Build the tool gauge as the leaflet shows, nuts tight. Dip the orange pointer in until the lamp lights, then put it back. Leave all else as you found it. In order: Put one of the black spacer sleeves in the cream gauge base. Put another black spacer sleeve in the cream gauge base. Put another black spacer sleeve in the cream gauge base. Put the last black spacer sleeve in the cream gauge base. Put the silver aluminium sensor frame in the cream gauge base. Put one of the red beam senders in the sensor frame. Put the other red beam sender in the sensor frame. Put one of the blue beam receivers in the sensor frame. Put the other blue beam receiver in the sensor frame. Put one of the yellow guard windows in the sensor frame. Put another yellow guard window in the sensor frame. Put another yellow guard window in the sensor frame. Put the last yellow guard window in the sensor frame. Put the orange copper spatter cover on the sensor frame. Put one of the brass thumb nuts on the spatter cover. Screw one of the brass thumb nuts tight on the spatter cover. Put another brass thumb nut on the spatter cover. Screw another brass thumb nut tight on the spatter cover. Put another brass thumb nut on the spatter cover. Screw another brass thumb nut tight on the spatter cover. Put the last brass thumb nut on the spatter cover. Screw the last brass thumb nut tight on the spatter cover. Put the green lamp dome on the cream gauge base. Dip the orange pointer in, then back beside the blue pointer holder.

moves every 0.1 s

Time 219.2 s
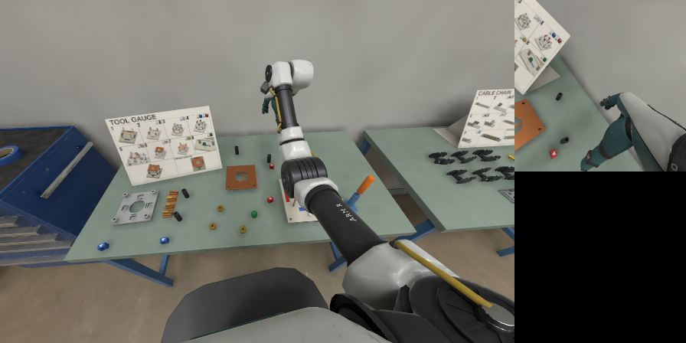C549 R515597410500600500456500590096t515488623i523605624m506606625r490541586l477544592e527584318 E488548

Rr502494470l504484459
Rr500500490l501499482
Rr500500497
R499497499t500509501i500488501m500491500l501501497
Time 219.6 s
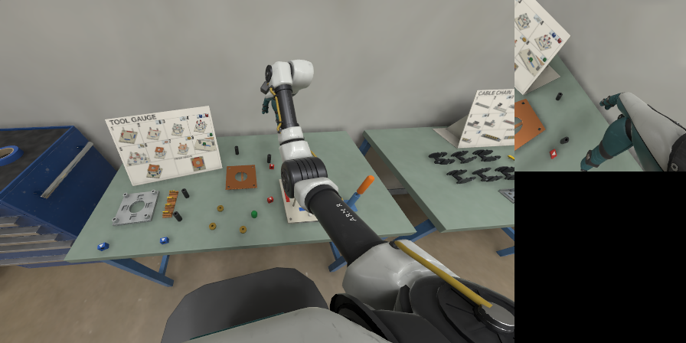C549 R515597410500600500456500590096t515488623i523605625m506606625r490540567l479538563e527584318 E488548

R499496499t500512501i500485501m500488500l500501497
R499503498t500514501i501487500m500488500
R500525498t500512500i501489500m500488500
R500545498t500512500i500488500m500488500
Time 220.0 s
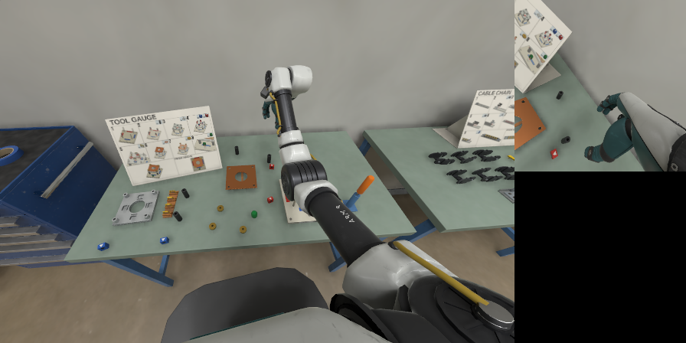C549 R515600410500600500456500590071t515504624i524588625m506591625r490540566l478539560e527586317 E488548

R500554498499500499500t500512500i500488500m500488500
R499555498t500511500i500495500m500488500
R499553498t500504500i500495500m500495500
R499550498t500502500m501495500
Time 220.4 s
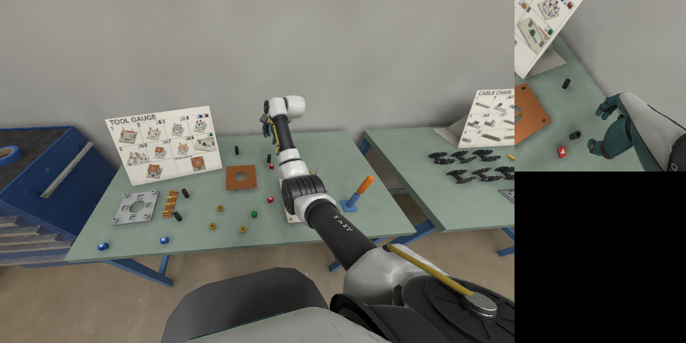C549 R515626409500600499455501590046t515516624i524576625m506577625r490540566l478539560e528595312 E488548

R500543498t500503500
R500535499t500506499i500497499m500496499r500500499
R500524499t500502500i500499500m500499500r500501500
R499513499r500501500
